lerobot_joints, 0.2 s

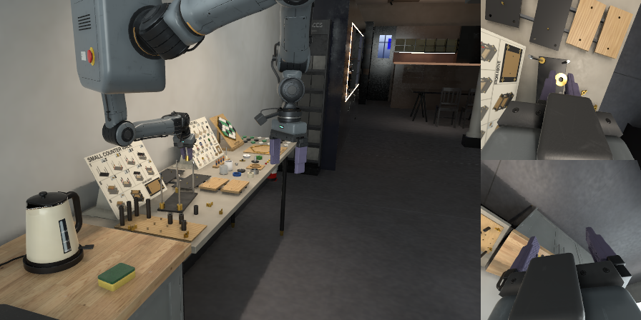R joints -44 118 20 130 -57 -1 145, 336 -364 396, 0 0 -100, 0 -100 0, 94. L joints 0 3 21 94 20 -71 2, 454 488 209, 30 29 -91, 67 -74 -1, 22. Torso joints 785. Base. Camera -364 -1148 690, 55 79 -26, 83 -56 2
{"right_j1.pos": -44.2, "right_j2.pos": 117.8, "right_j3.pos": 19.9, "right_j4.pos": 129.6, "right_j5.pos": -56.5, "right_j6.pos": -1.3, "right_j7.pos": 144.6, "right_grip.pos": 100, "left_j1.pos": -0.3, "left_j2.pos": 3.2, "left_j3.pos": 20.7, "left_j4.pos": 93.5, "left_j5.pos": 20.4, "left_j6.pos": -70.8, "left_j7.pos": 1.6, "left_grip.pos": 23, "t1.pos": 785.3, "forward.pos": 0.0, "left.pos": 0.0, "turn_left.pos": 0.0}

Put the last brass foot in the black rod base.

{"right_j1.pos": -44.3, "right_j2.pos": 117.8, "right_j3.pos": 20.0, "right_j4.pos": 129.6, "right_j5.pos": -56.5, "right_j6.pos": -1.3, "right_j7.pos": 144.6, "right_grip.pos": 100, "left_j1.pos": 0.1, "left_j2.pos": 5.8, "left_j3.pos": 14.5, "left_j4.pos": 91.7, "left_j5.pos": 29.5, "left_j6.pos": -66.7, "left_j7.pos": 6.7, "left_grip.pos": 0, "t1.pos": 785.3, "forward.pos": 0.0, "left.pos": -0.1, "turn_left.pos": 0.0}
